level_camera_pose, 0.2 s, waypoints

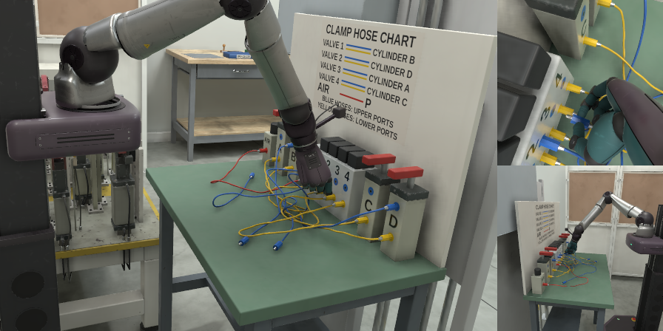R 222 446 1156, 21 73 65, 34 57 -75, 1, tips 18 35 107, 19 57 109, 7 45 62, -10 43 56, -22 42 50. Base. Camera 1393, 2 33 94, 100 -7 0
R555612539521573565534557425001t500500500i500500500m500500500r500500500l500500500 B500500500

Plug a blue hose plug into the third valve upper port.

R557611540513576563532557424000t502515491i503484489l501499501
